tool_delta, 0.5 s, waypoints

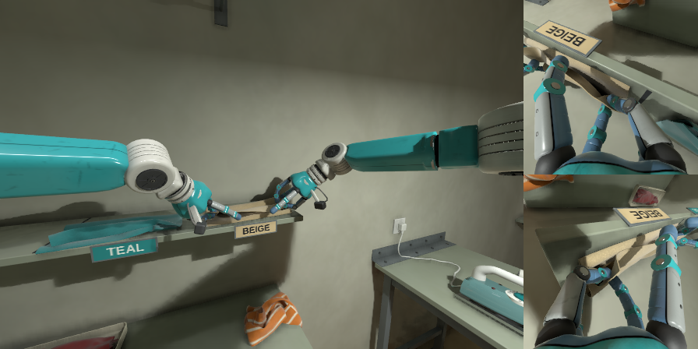R 52 162 526, -74 64 22, -62 -77 18, 0, tips 0 -8 120, 83 0 119, 0 5 118, -76 0 122. L -132 165 439, 25 65 72, -21 76 -61, 0, tips 0 2 124, 75 0 122, 0 -4 127, -75 0 122. Base. Head -15 8. Camera 1334, 0 14 99, 100 0 0

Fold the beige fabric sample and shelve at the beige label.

R507496497500506495500t500521483i501500499m500473476r500500500 L502501498501502502500t500470473i501500499m500548455r500500500 B500500500
